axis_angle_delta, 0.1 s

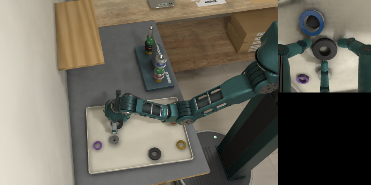R 623 -97 22, 0 0 -100, -69 72 0, 63, tips 0 -40 153, 35 20 153, -34 20 152. Base. Camera 645 484 1124, -12 -55 -83, -98 19 2

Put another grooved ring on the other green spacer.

position: 0.0 0.0 -0.3; gripper: 6.3; thumb: 0.0 0.0 0.0; index: 0.0 0.0 0.0; middle: 0.0 0.0 0.0
base: 0.0 0.0 0.0
